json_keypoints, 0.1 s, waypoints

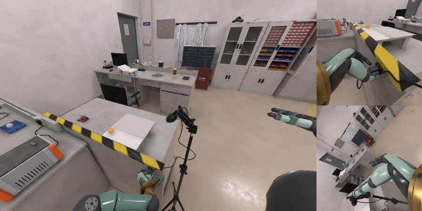R 218 -360 1359, 93 38 -3, 35 -87 -34, 81, tips 13 -10 103, 18 89 104, 3 90 105. L 425 -84 879, 50 -50 -71, -71 -71 0, 18, tips 13 -18 104, 13 -60 105, 5 -36 62. Camera 138 -35 1510, 78 -30 -55, -36 -93 0
{"right": {"points": [107.0, -405.2, 1362.6, 200.7, -316.0, 1376.4, 235.4, -403.9, 1341.9], "thumb": [12.6, -10.3, 103.3], "index": [17.8, 89.0, 104.3], "middle": [3.4, 89.6, 105.3]}, "left": {"points": [365.2, -24.0, 963.9, 411.6, -97.3, 878.8, 438.3, -70.6, 878.8], "thumb": [12.9, -18.0, 104.4], "index": [12.6, -60.4, 105.0], "middle": [5.2, -36.2, 62.3]}}

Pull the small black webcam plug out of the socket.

{"right": {"points": [107.0, -404.5, 1362.7, 200.7, -315.2, 1376.5, 235.5, -403.1, 1342.2]}, "left": {"points": [366.6, -24.5, 962.5, 415.6, -95.2, 877.4, 437.1, -73.7, 877.5], "thumb": [12.9, -23.9, 104.4], "index": [12.6, -56.4, 105.0], "middle": [4.6, -36.2, 62.2]}}
